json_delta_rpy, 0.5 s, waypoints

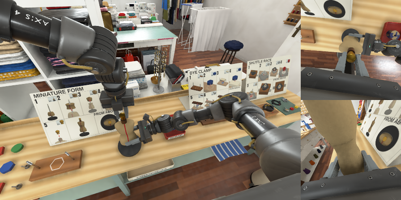R 463 27 87, -1 96 -26, 100 1 0, 58. L 462 23 267, 0 0 -100, -10 -100 0, 24. Base. Camera 130 -18 656, 70 -16 -69, -22 -97 0

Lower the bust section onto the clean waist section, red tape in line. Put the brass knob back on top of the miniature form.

{"right": {"position": {"x": -0.7, "y": 0.2, "z": 0.0}, "rotation": {"roll": 0.1, "pitch": 0.1, "yaw": 0.2}, "grip": 0.44}, "left": {"position": {"x": 1.2, "y": -0.6, "z": -0.3}, "rotation": {"roll": 0.1, "pitch": 0.1, "yaw": -66.9}, "grip": 0.00}, "base": {"forward": -0.1, "left": 0.0, "turn_left": 0.0}}
